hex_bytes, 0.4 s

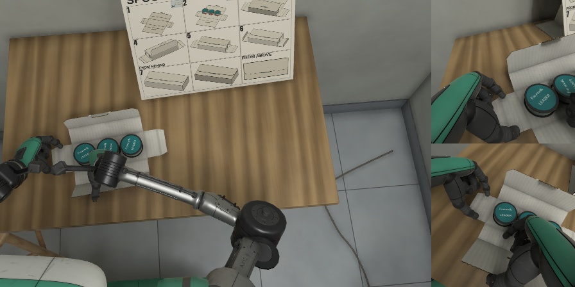R -301 1198 340, -26 90 -34, -16 31 94, 47, tips 15 3 124, 15 87 126, 7 44 74, -9 40 66, -21 39 59. L -406 1227 415, 46 88 10, 20 1 -98, 38, tips 18 -9 124, 16 -79 126, 6 -45 63, -10 -43 56, -22 -42 51. Base. Camera 1241, 0 94 35, 100 0 0

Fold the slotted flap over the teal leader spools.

82B88679B5758057379238037DE8027FD8107F78008017EE7FA7FF7F37FC8007FA800800800800800800C34800800800800800800800800800800800800800800800800800800
